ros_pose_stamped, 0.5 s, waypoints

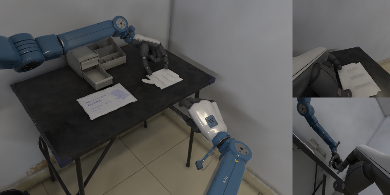R 849 69 9, 26 82 -51, 0 53 85, 20, tips 21 37 177, 22 95 178, 9 62 105, -15 57 94, -31 56 85. L 957 357 23, -5 -59 -81, -100 7 1, 50, tips 22 -18 177, 21 -116 178, 9 -62 105, -14 -57 94, -30 -55 85. Camera 264 -392 683, 49 59 -64, 78 -63 2
right_pose: {position: {x: 0.8494, y: 0.0693, z: 0.0087}, orientation: {x: 0.064, y: 0.867, z: 0.481, w: 0.116}}
right_gripper: {position: 0.0204}
right_thumb: {thumb_x: 0.0212, thumb_y: 0.0368, thumb_z: 0.1768}
right_index: {index_x: 0.0215, index_y: 0.0949, index_z: 0.1783}
right_middle: {middle_x: 0.0088, middle_y: 0.0621, middle_z: 0.1053}
right_ring: {ring_x: -0.0146, ring_y: 0.0566, ring_z: 0.0938}
right_little: {little_x: -0.0307, little_y: 0.0555, little_z: 0.0848}
left_pose: {position: {x: 0.9566, y: 0.3569, z: 0.0232}, orientation: {x: 0.648, y: -0.695, z: 0.209, w: 0.229}}
left_gripper: {position: 0.0495}
left_thumb: {thumb_x: 0.0216, thumb_y: -0.0180, thumb_z: 0.1765}
left_index: {index_x: 0.0215, index_y: -0.1158, index_z: 0.1783}
left_middle: {middle_x: 0.0086, middle_y: -0.0620, middle_z: 0.1053}
left_ring: {ring_x: -0.0140, ring_y: -0.0569, ring_z: 0.0936}
left_little: {little_x: -0.0304, little_y: -0.0553, little_z: 0.0847}

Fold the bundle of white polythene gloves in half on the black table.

right_pose: {position: {x: 0.8495, y: 0.0691, z: 0.0086}, orientation: {x: 0.064, y: 0.867, z: 0.481, w: 0.116}}
right_gripper: {position: 0.0210}
right_thumb: {thumb_x: 0.0219, thumb_y: 0.0366, thumb_z: 0.1764}
right_index: {index_x: 0.0211, index_y: 0.0956, index_z: 0.1783}
right_middle: {middle_x: 0.0087, middle_y: 0.0620, middle_z: 0.1052}
right_ring: {ring_x: -0.0147, ring_y: 0.0567, ring_z: 0.0939}
right_little: {little_x: -0.0303, little_y: 0.0556, little_z: 0.0848}
left_pose: {position: {x: 0.9562, y: 0.3569, z: 0.0208}, orientation: {x: 0.649, y: -0.695, z: 0.209, w: 0.228}}
left_gripper: {position: 0.0559}
left_thumb: {thumb_x: 0.0217, thumb_y: -0.0131, thumb_z: 0.1765}
left_index: {index_x: 0.0214, index_y: -0.1197, index_z: 0.1783}
left_middle: {middle_x: 0.0087, middle_y: -0.0622, middle_z: 0.1055}
left_ring: {ring_x: -0.0140, ring_y: -0.0570, ring_z: 0.0936}
left_little: {little_x: -0.0304, little_y: -0.0557, little_z: 0.0844}
